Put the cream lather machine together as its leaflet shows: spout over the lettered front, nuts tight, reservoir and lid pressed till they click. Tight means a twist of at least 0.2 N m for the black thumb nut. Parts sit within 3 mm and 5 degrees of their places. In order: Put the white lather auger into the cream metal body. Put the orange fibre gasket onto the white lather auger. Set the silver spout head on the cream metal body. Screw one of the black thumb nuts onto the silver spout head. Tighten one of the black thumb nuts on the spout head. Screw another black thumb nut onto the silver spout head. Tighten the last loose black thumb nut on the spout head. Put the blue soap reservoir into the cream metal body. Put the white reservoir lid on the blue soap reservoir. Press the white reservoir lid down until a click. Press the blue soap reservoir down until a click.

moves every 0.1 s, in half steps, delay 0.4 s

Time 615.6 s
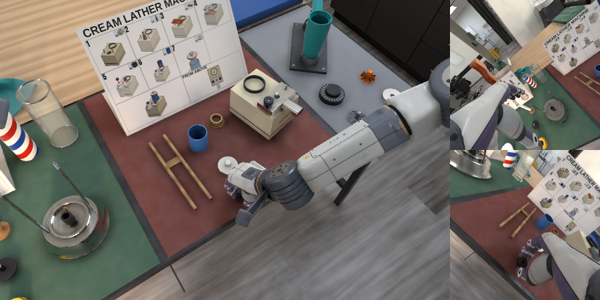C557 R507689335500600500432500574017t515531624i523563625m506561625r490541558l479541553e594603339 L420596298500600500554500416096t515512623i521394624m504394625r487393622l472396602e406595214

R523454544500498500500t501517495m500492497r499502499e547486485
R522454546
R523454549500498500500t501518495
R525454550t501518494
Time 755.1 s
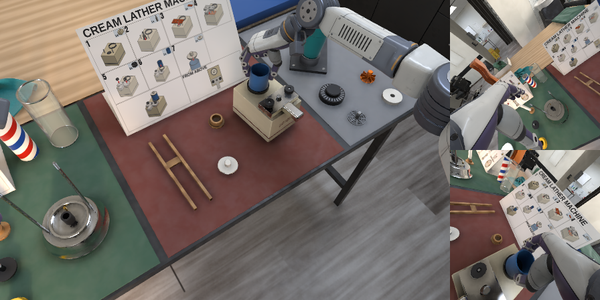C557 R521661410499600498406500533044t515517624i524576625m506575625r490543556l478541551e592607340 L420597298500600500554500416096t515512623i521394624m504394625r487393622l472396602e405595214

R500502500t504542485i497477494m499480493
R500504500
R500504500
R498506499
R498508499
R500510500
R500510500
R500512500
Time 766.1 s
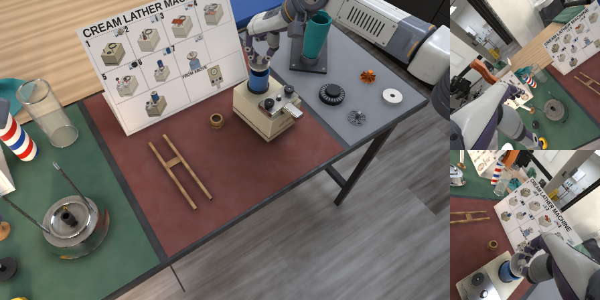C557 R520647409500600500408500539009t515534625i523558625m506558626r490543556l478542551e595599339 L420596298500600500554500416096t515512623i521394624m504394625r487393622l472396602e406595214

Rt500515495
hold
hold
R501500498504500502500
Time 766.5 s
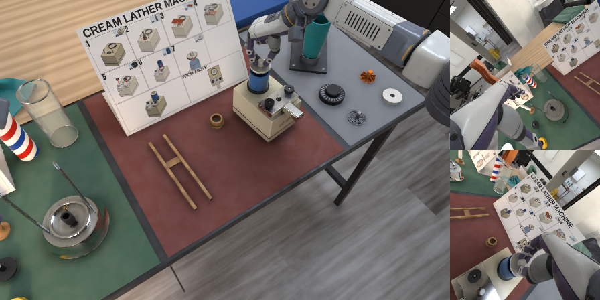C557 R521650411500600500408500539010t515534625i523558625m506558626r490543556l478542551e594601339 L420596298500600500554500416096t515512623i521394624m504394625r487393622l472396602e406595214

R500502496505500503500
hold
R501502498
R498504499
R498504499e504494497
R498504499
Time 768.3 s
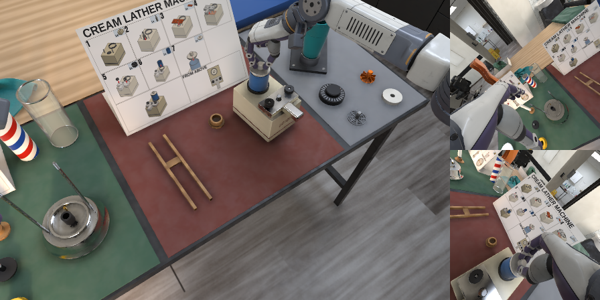C557 R520652410499600503408498540010t515533625i523558625m506558625r490543556l478542551e596602339 L420596298500600500554500416096t515512623i521394624m504394625r487393622l472396602e406595214

R500500500503500499500t500518494i499495498m500488494
R502500501504500497500t500514495i499496499m500490495
hold
R500500500501500498500
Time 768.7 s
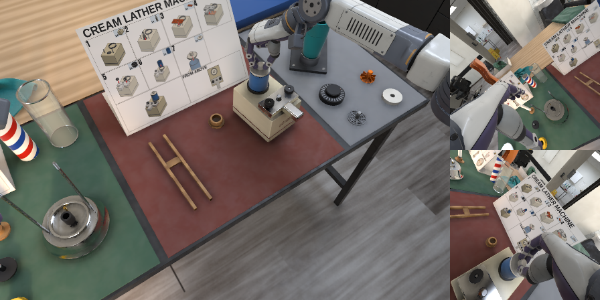C557 R520653410499600503408498539009t515534625i524558625m505558625r490543556l478542551e596602339 L420596298500600500554500416096t515512623i521394624m504394625r487393622l472396602e406595214

hold
R498502499
R500502500
hold
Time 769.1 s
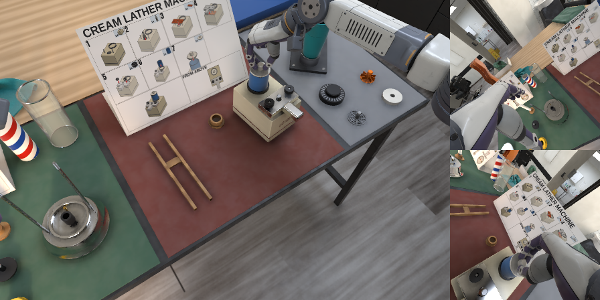C557 R520653410501600504408499539010t515534625i524558625m506558625r490543556l478542551e596602339 L420596298500600500554500416096t515512623i521394624m504394625r487393622l472396602e406595214

hold
hold
hold
hold
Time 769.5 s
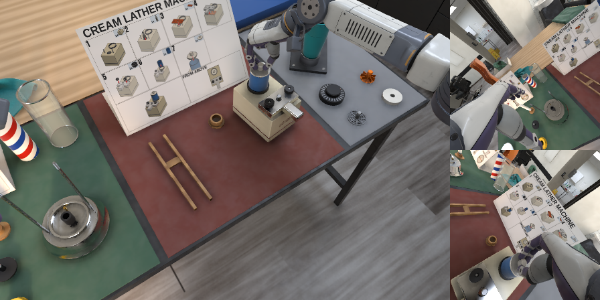C557 R520653410501600504408499539010t515533624i524558625m505558625r490543556l478542551e596602339 L420596298500600500554500416096t515512623i521394624m504394625r487393622l472396602e406595214

hold
R500504500
hold
Rt500516495i499495498m500489494
Rt500517495i499494498m500488494
Rt501519494i499493498m500487494
Rt501521493
R502504501m499487493
R502506501i498493497
R502508501
R501510503
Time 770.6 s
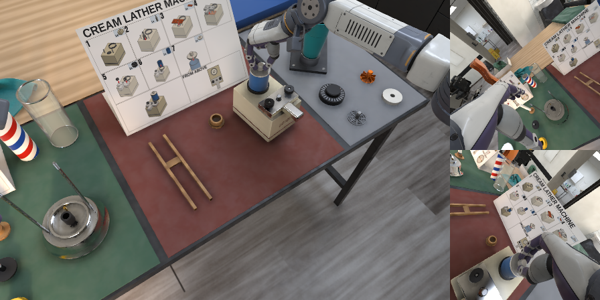C557 R520653410501600504408499539009t515534625i524558625m506558625r490543556l478542551e596602339 L420596298500600500554500416096t515512623i521394624m504394625r487393622l472396602e405595214

R501512503
R502514501
R502518501
R502520501
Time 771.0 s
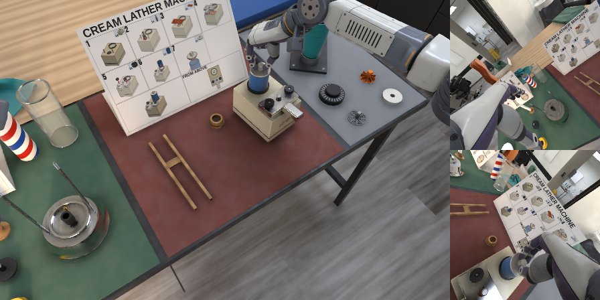C557 R520653410501600504408499539009t515534625i524558625m505558625r490543556l478542551e596602339 L420596297500600500554500416096t515512623i521394624m504394625r487393622l472396602e406595214

R501520503
R501522503
R501524503
hold
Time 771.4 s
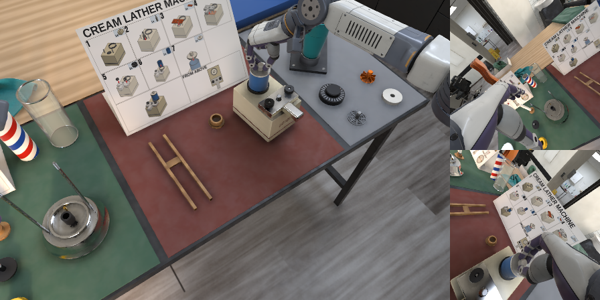C557 R520654410501600505408499539009t515534625i524558625m505558625r490543556l478542551e596602339 L420596297500600500554500416096t515512623i521394624m504394625r487393622l472396602e405595214

R501526503
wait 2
R501520503
R501514503
R501510503
R501506503t500520493m501487493
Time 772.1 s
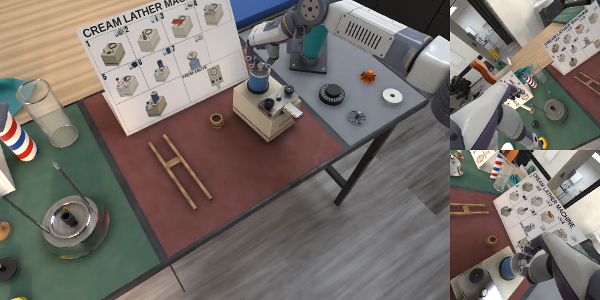C557 R520654410500600505408498540009t514534625i523557625m505558625r490543556l478542551e596603339 L420596297500600500554500416096t515512623i521394624m504394625r487393622l472396602e406595214

R502504501e499492502
R502502501
R501500498
R501498498
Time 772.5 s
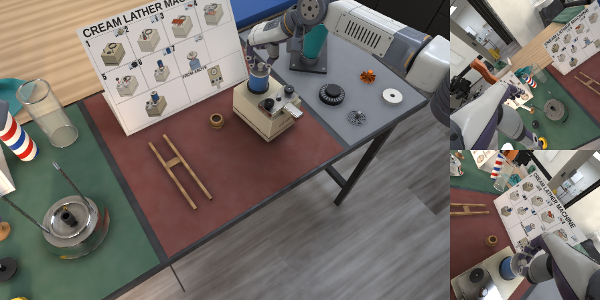C557 R520654410501600504408499539009t514534625i523557625m505558625r490543556l478542551e596602339 L420596297500600500554500416096t515512623i521394624m504394625r487393622l472396602e406595214

hold
Rt499514496i499496499m498489496
Rm498489495
hold
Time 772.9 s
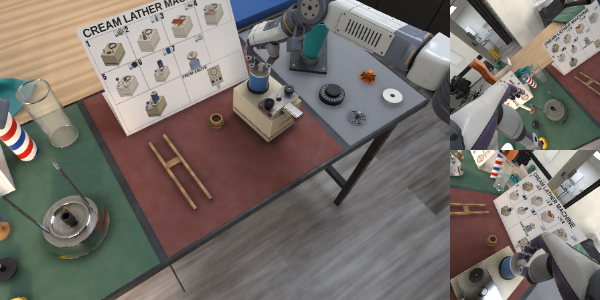C557 R521654410501600504408499540009t515534625i524558625m507559625r490543556l478542551e596601339 L420596298500600500554500416096t515512623i521394624m504394625r487393622l472396602e405595214

hold
hold
Rt500511497i499497499m500492496
Rt500504499i500499500m500497499
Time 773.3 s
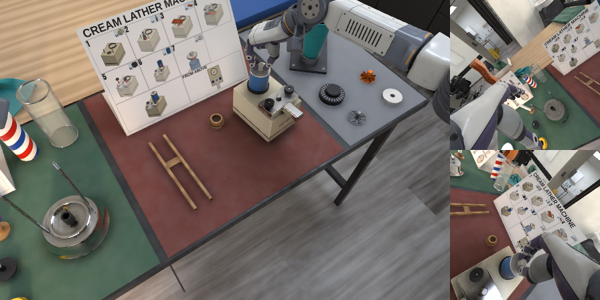C557 R521653410501600504408499539010t514534625i524558625m506559625r490543556l478542551e596601339 L420596298500600500554500416096t515512623i521394624m504394625r487393622l472396602e405595214

Rt500499500i500501500m500501500
Rt500497500i500503500m500503500
Rt500495500i500505500m500505500
Rt500491499i500511500m500510500r500498504l500498504
Rt501494499i500508500m500507500r500499503l500499503
Ri500504500r500498507l501498506
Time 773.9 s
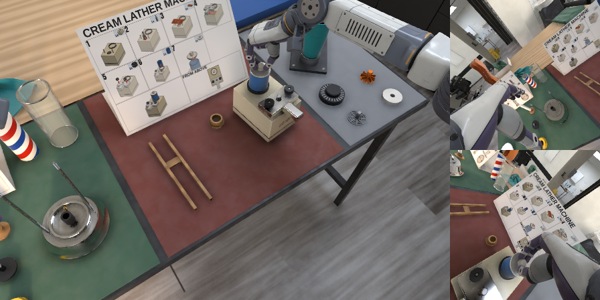C557 R521653410501600504408499539012t514532625i524559625m506559626r490543556l478542551e596601339 L420596298500600500554500416096t515512623i521394624m504394625r487393622l472396602e405595214

Rt501500500r500499504l500500503
Rl500500503
Rr500500502l500500502
Rr500500502
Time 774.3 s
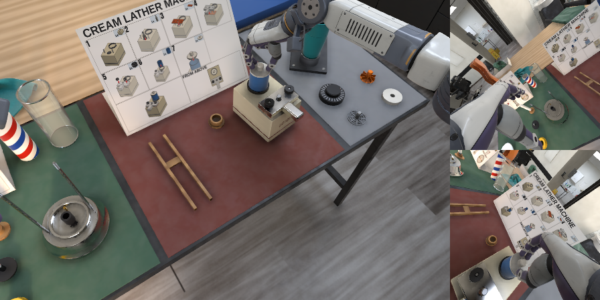C557 R521653410501600504408499539028t514525624i524568625m506568625r490541558l478541553e596601339 L420596298500600500554500416096t515512623i521394624m504394625r487393622l472396602e405595214

Rr500500502
Rr500500502l501500501
Rr500500502
Rt500505500i500495500m500495500l501499501
Rl500499501
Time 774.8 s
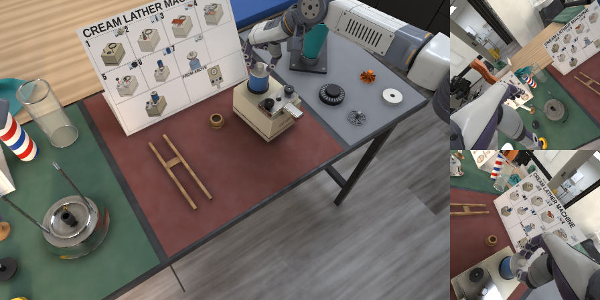C557 R521653410501600504408499539029t515525624i524568625m506569625r490540563l478540558e596601339 L420596298500600500554500416096t515512623i521394624m504394625r487393622l472396602e405595214

Rt500505500i500495500m500495500
Rt500504500i500495500m500495500
Rt500504500i500495500m500495500
Rt500504500i500495500m500495500
Rt500504500i500495500m500494500
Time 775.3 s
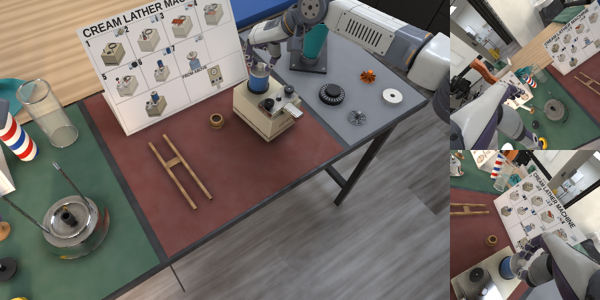C557 R521653410501600504408499539020t515529624i524564625m506565625r490540566l479539560e596601339 L420596298500600500554500416096t515512623i521394624m504394625r487393622l472396602e405595214

Rt500503499i499498499m500498499
Rt501511496i499496498m500495497r500500498l500500498
Rt502519493i498493497m500493495r500500497l501500497
Rt502520493i498491497m499491496
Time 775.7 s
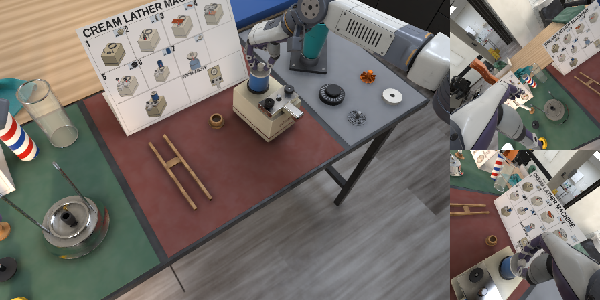C557 R521653410501600504408499539012t515532625i524559626m506560626r490540566l479539560e596601339 L420596298500600500554500416096t515512623i521394624m504394625r487393622l472396602e405595214

Rm499490496r500500497l501501497
Rr500500497
Rl500500498
Rt501518493i499490496r500500497l500500498
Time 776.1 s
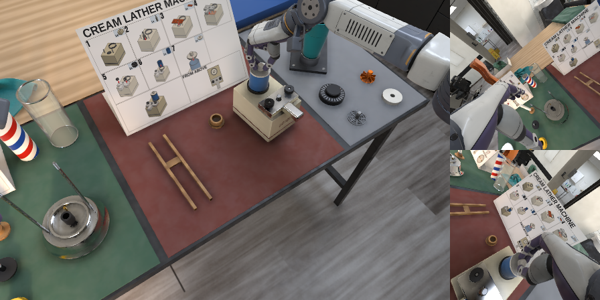C557 R521653410501600504408499539010t516534624i524558625m506559625r490540564l479539558e596601339 L420596298500600500554500416096t515512623i521394624m504394625r487393622l472396602e405595214

hold
Rr500501497l500501498
R500498500
hold
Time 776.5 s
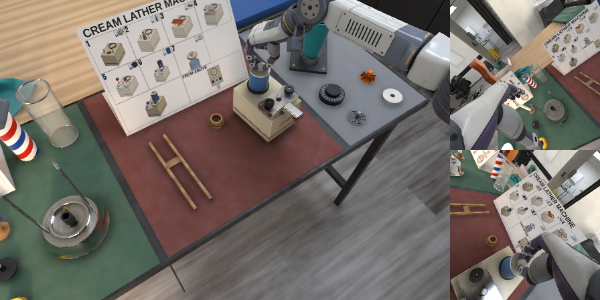C557 R521653410501600504408499539009t516534624i523558625m506559625r490540561l479540555e596601339 L420596298500600500554500416096t515512623i521394624m504394625r487393622l472396602e405595214

Ri498492497r500501498l500501498
hold
hold
R501498498r500502499
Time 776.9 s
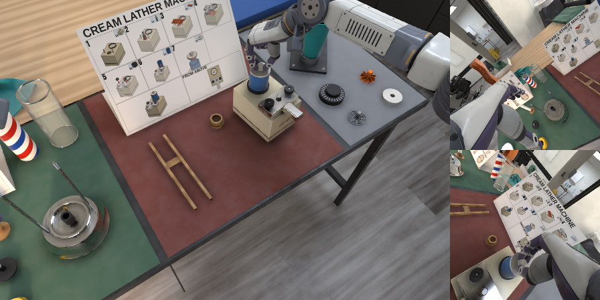C557 R521653410501600504408499539009t516534624i524557625m506559625r490541558l479540553e596601339 L420596298500600500554500416096t515512623i521394624m504394625r487393622l472396602e405595214

hold
R500498500
R500498500
R500496500
hold
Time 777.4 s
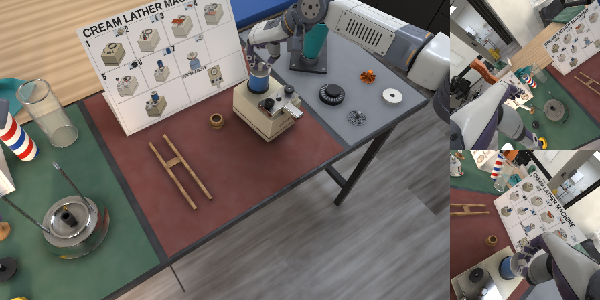C557 R521653410501600504408499539009t516534624i524558625m506559625r490543556l478541551e597601339 L420596298500600500554500416096t515512623i521394624m504394625r487393622l472396602e405595214

hold
R501498498
hold
hold
hold
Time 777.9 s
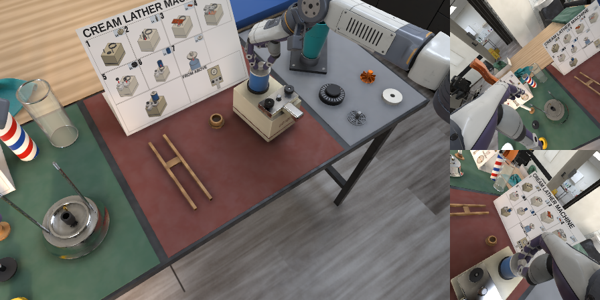C557 R521653410501600504408499539009t516534624i524558625m506559625r490543556l478541551e597601339 L420596298500600500554500416096t515512623i521394624m504394625r487393622l472396602e405595214

R500498500
R500494500
R499492502
R499492502
R500490500
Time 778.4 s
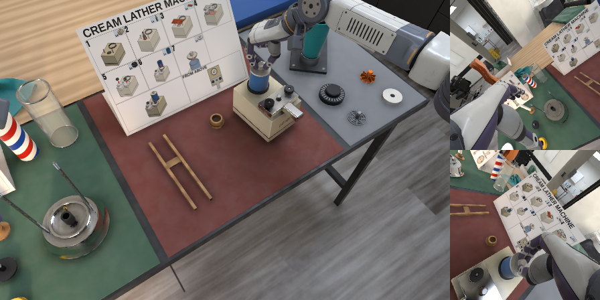C557 R521652410501600504408499539009t516534624i524558625m506559625r490543556l478541551e597601339 L420596298500600500554500416096t515512623i521394624m504394625r487393622l472396602e405595214

R501490498
R501492498
R500494500
hold
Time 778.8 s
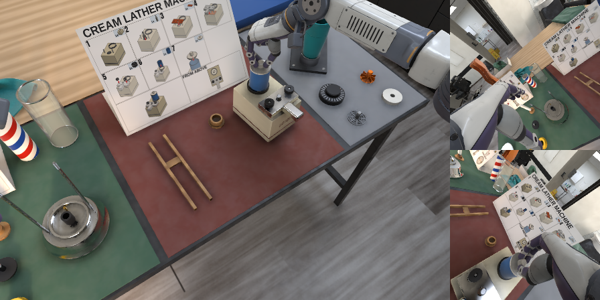C557 R521651410501600504408499539009t516534624i524558625m506559625r490543556l478541551e596600339 L420596298500600500554500416096t515512623i521394624m504394625r487393622l472396602e405595214

hold
hold
R500500500501500503500
R501502498502500505500
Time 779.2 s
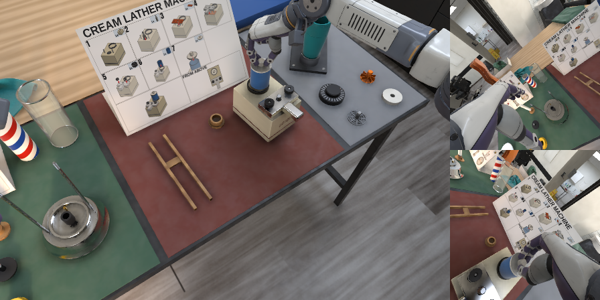C557 R521649410501600504408499539009t516534624i524558625m506559625r490543556l478541551e597600339 L420596298500600500554500416096t515512623i521394624m504394625r487393622l472396602e405595214

R501506498
R502506501t500518494i497491497m500490495
R501506503
hold
R500502500
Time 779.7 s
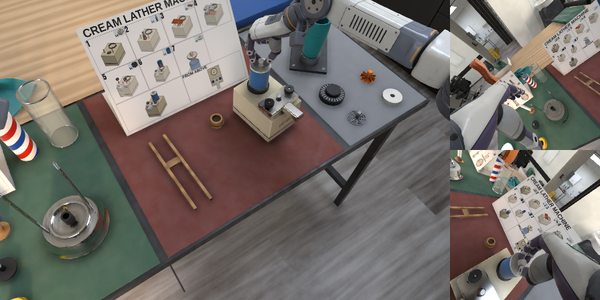C557 R521650410499600505408497539009t516534624i524558625m506559625r490543556l478541551e598600339 L420596298500600500554500416096t515512623i521394624m504394625r487393622l472396602e405595214

hold
hold
hold
R498500499
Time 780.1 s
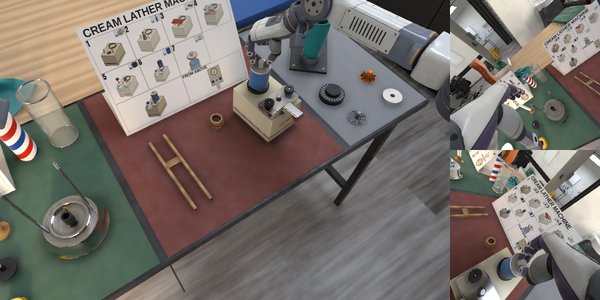C557 R521651410499600505408497539009t515534624i523558625m506559625r490543556l478541551e598601339 L420597298500600500554500416096t515512623i521394624m504394625r487393622l472396602e405595214

R496500498498500499500
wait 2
R500502500
hold
R500504500
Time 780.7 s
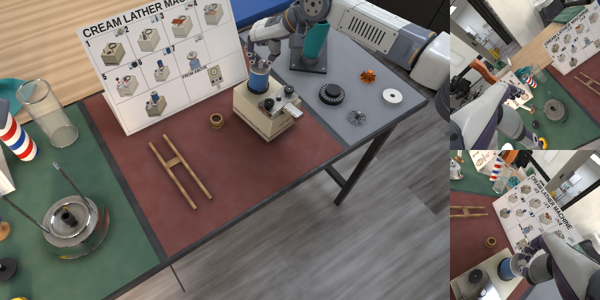C557 R520651410499600504408498539009t515534624i523558625m506559625r490543556l478541551e597601339 L420596298500600500554500416096t515512623i521394624m504394625r487393622l472396602e405595214

R500504500
R500504500
R500504500
R500504500
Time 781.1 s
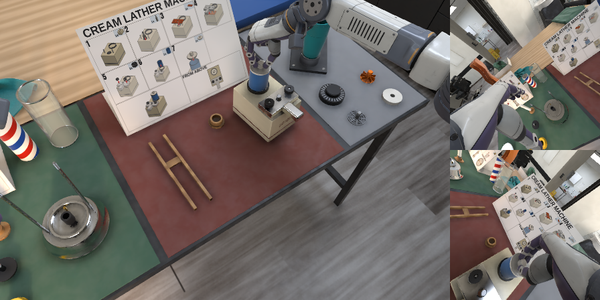C557 R520651410499600504408498539009t515534624i523558625m506559625r490543556l478541551e597601339 L420596298500600500554500416096t515512623i521394624m504394625r487393622l472396602e405595214

R500504500
hold
hold
hold
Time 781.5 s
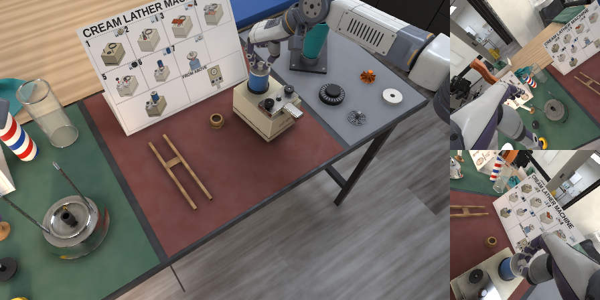C557 R520652410499600504408498539009t515534624i523558625m506559625r490543556l478541551e597601339 L420596298500600500554500416096t515512623i521394624m504394625r487393622l472396602e405595214

hold
R500502500
R500504500
R501506498
R501508498
R502510501
R502510501
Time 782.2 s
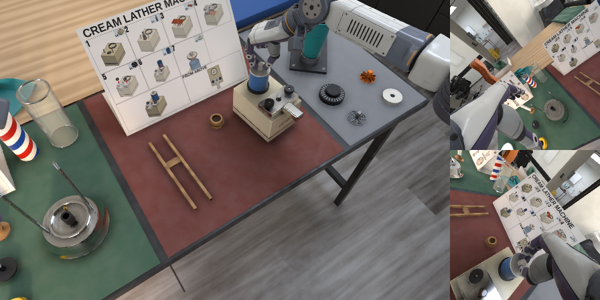C557 R520653410499600504408498539009t515534624i523558625m506559625r490543556l478541551e597602339 L420596298500600500554500416096t515512623i521394624m504394625r487393622l472396602e405595214

R500512500
R500514500
hold
R502516501
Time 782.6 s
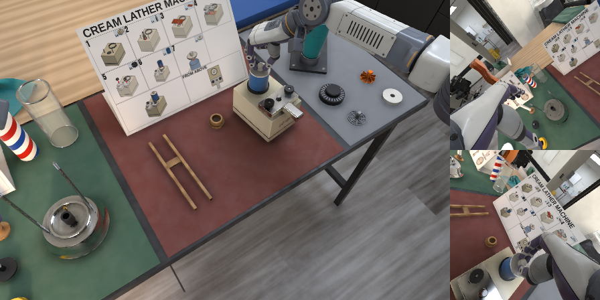C557 R520654410499600505408497539009t515534624i523558625m506559625r490543556l478541551e597602339 L420596298500600500554500416096t515512623i521394624m504394625r487393622l472396602e405595214

R503518499
hold
hold
hold
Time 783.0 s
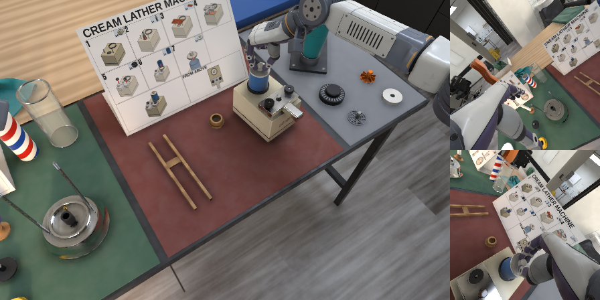C557 R520654410499600505408497539009t515534624i523558625m506559625r490543556l478541551e597602339 L420596297500600500554500416096t515512623i521394624m504394625r487393622l472396602e405595214

R502520501
hold
R500522500
R500526500
hold
R502528501
R502530501t503519494i499491497m500491496
R502532501
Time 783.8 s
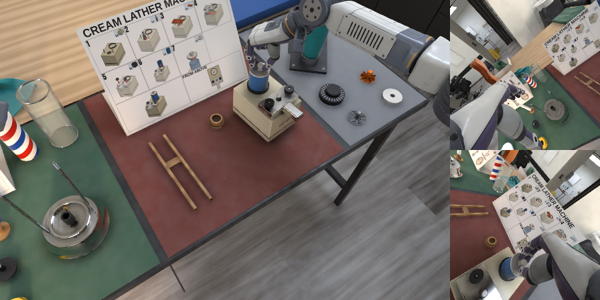C557 R520654410498600505408497540009t514534624i523557625m506559625r490543556l478541551e597603339 L420596297500600500554500416096t515512623i521394624m504394625r487393622l472396602e405595214

hold
R500532500497500496500
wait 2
R502528501t502516494i499492497m499492496
R502524501t502512496i499494498m500493497
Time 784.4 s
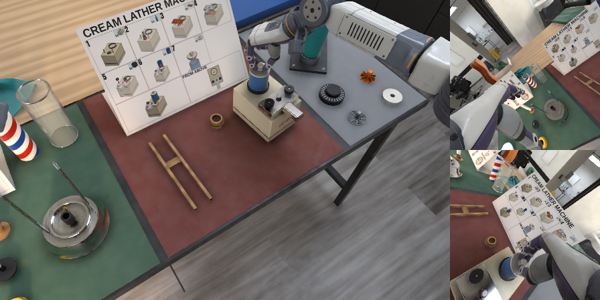C557 R520654410498600505408496540009t515535624i524558625m506559625r490543556l478541551e597603339 L420596297500600500554500416096t515512623i521394624m504394625r487393622l472396602e405595214

R500520500t501510497i499496498m500494498
R501516498t501508498i499497499m500495499
R501512498t501506499m500496499
R500508500i499497499r499500501l500500501
R500506500t501505499m500496499
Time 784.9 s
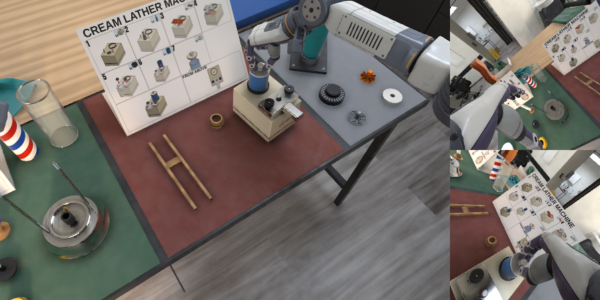C557 R520654410499600505408497540009t515534624i524557625m506559625r490543556l478541551e597603339 L420596297500600500554500416096t515512623i521394624m504394625r487393622l472396602e405595214

R501504498t501505499i499498499m500497499r500499502l500500502
R501502498
R500502500t500504499i500498500r500499502l501499502
R500500500
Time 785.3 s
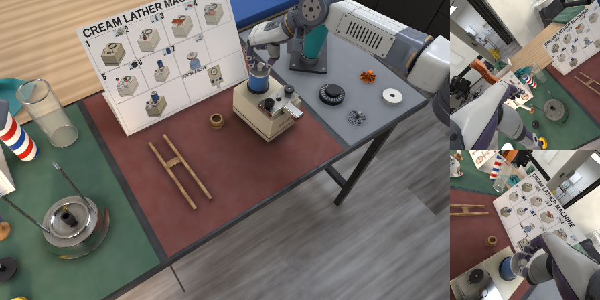C557 R520654410500600505408498540010t515534624i524558625m506560625r490543556l478541551e597602339 L420596298500600500554500416096t515512623i521394624m504394625r487393622l472396602e405595214

R500498500
R500496500r500500501
R500496500l500500501
R500496500
R500496500
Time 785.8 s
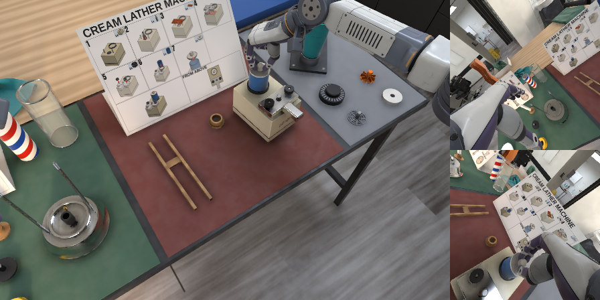C557 R520654410500600504408498540011t515533624i524559625m506560625r490542559l478541553e597602339 L420596298500600500554500416096t515512623i521394624m504394625r487393622l472396602e405595214

hold
hold
hold
R500502500
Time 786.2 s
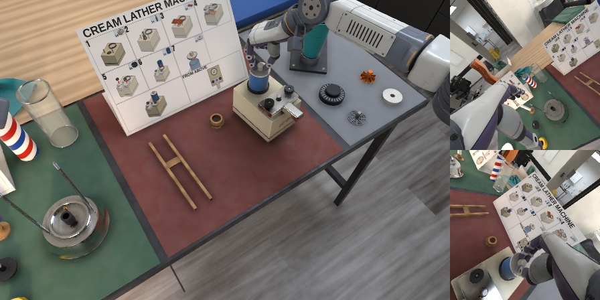C557 R520653410500600504408498540011t515533624i524558626m506560625r490542560l478540554e597602339 L420596298500600500554500416096t515512623i521394624m504394625r487393622l472396602e405595214

R500504500
R500504500
R500504500
hold
hold
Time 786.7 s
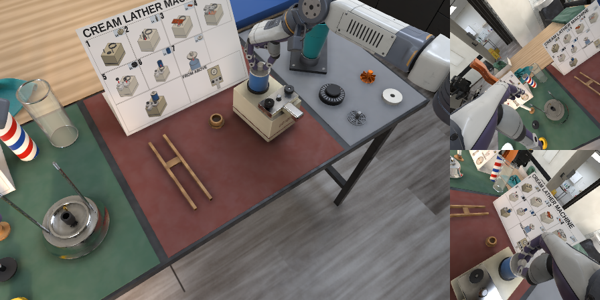C557 R520653410500600504408498540011t515533624i524558626m506560625r490542560l478540554e597602339 L420596298500600500554500416096t515512623i521394624m504394625r487393622l472396602e405595214

Rt500503499i499499499m500498499
Rt500501500i500499500m500499500
Rt500499500i500501500m500501500
Rt500497500i500503500m500503500
Rt500495500i500506500m500505500
Rt500484500i500518500m500517500r500500502l500500502
Rt500471500i500526500m500526500l501498503
Rt501465498i500528499m500525499l501499504
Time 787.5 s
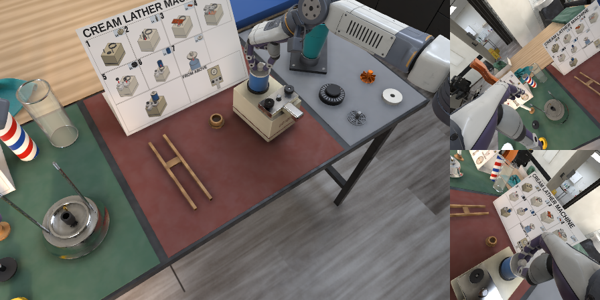C557 R520653410500600504408498540012t515532624i524559626m506560625r490542560l478540554e597602339 L420596298500600500554500416096t515512623i521394624m504394625r487393622l472396602e405595214

Rt500482499m500515499r500500502
Rt500496500i500507500m500506500r500500502l500500502
Rr500500502
Rt500503500
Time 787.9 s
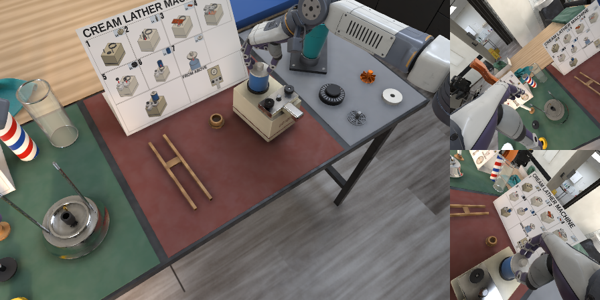C557 R520653410500600504408498540034t515522625i524571626m506572626r490542561l478540556e597602339 L420596298500600500554500416096t515512623i521394624m504394625r487393622l472396602e405595214

Rt500502500r500499501
Rr500499501
hold
Rr500499501
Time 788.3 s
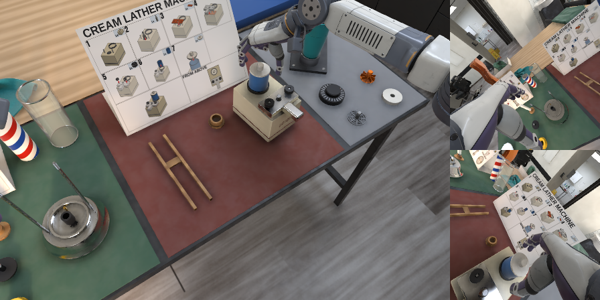C557 R520654410500600504408498540079t515499624i524593625m507592625r490542563l479539559e597602339 L420596298500600500554500416096t515512623i521394624m504394625r487393622l472396602e405595214

R499506502
R499512502498498499500
R502520501e490502502
R502524501497498501500
R501526503496496500500
R499526502496496500500
R499518502
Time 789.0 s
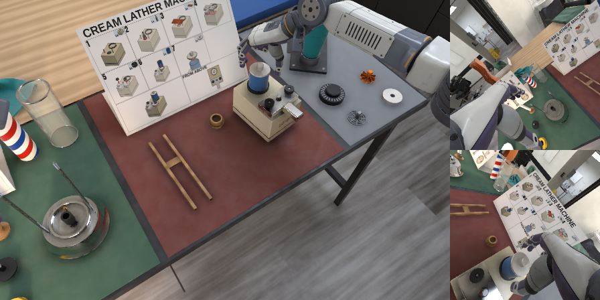C557 R520655410500600504408499539076t515501624i524593626m507592625r490540566l479539559e596603339 L420596298500600500554500416096t515512623i521394624m504394625r487393622l472396602e405595214

R500512500498498499500
R500504500
hold
hold
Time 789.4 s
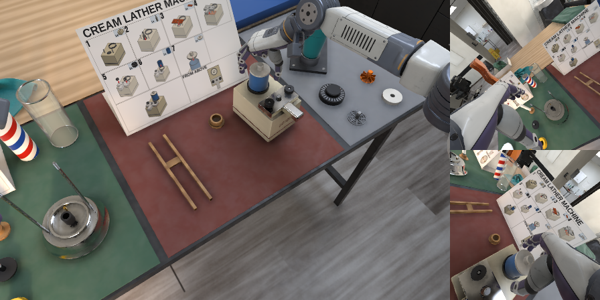C557 R521660410500600501407500537076t515501624i524593626m507592625r490540566l479539559e594605339 L420596298500600500554500416096t515512623i521394624m504394625r487393622l472396602e405595214

R499500502t500505500i500496500m500495500
hold
R499500502i500496500m500495500
Rt500504500i500496500m500495500
Rt500504500i500496500m500495500
